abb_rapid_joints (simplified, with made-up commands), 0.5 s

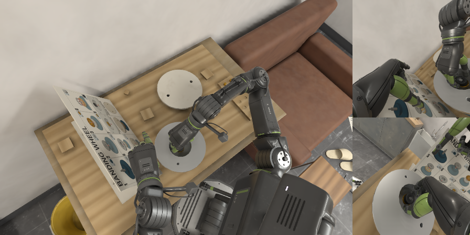R joints 106 58 -78 123 108 -70 4, 370 -126 111, 1 -1 -100, 43 90 0, 21, tips 16 22 124, 15 72 125, 7 43 71, -10 40 62, -21 40 56. L joints 115 36 -79 110 84 -53 38, 451 -25 239, 28 -33 -90, -59 68 -43, 71, tips 15 12 123, 15 -104 124, 6 -43 74, -10 -40 67, -21 -39 60. Torso joints 256. Base. Camera 339 115 904, 11 -40 -91, -90 -44 8
T_ROB_R: MoveAbsJ [105.8,58.0,-78.0,122.6,108.2,-69.6,3.8], v10, fine, tool0;
T_ROB_R: g_MoveTo 20.6;
T_ROB_R: Set_thumb [16.2,22.1,123.7];
T_ROB_R: Set_index [14.9,71.9,124.8];
T_ROB_R: Set_middle [6.7,43.4,70.6];
T_ROB_R: Set_ring [-9.6,39.6,62.1];
T_ROB_R: Set_little [-21.4,40.0,56.5];
T_ROB_L: MoveAbsJ [115.1,36.5,-78.9,110.2,84.5,-52.8,38.1], v10, fine, tool0;
T_ROB_L: g_MoveTo 70.7;
T_ROB_L: Set_thumb [15.4,11.8,123.1];
T_ROB_L: Set_index [15.0,-104.3,124.1];
T_ROB_L: Set_middle [6.0,-43.5,74.1];
T_ROB_L: Set_ring [-10.2,-40.0,66.5];
T_ROB_L: Set_little [-21.4,-39.0,59.5];
Set_torso [255.5];
Set_base [0.0,0.0,0.0];

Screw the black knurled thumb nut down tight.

T_ROB_R: MoveAbsJ [95.0,46.0,-69.6,102.7,129.4,-90.2,-51.7], v200, fine, tool0;
T_ROB_R: g_MoveTo 13.5;
T_ROB_R: Set_thumb [14.7,26.9,124.6];
T_ROB_R: Set_index [14.9,67.6,125.2];
T_ROB_R: Set_middle [5.7,43.5,74.6];
T_ROB_R: Set_ring [-9.6,39.8,65.6];
T_ROB_R: Set_little [-21.3,38.7,59.9];
T_ROB_L: MoveAbsJ [115.2,36.5,-78.9,110.3,84.5,-52.9,38.2], v10, fine, tool0;
T_ROB_L: Set_thumb [16.2,11.7,123.2];
T_ROB_L: Set_index [14.9,-105.9,123.9];
T_ROB_L: Set_middle [6.0,-43.5,74.0];
T_ROB_L: Set_ring [-10.4,-40.1,67.0];
T_ROB_L: Set_little [-21.2,-39.0,59.5];
Set_base [0.1,-0.1,0.0];
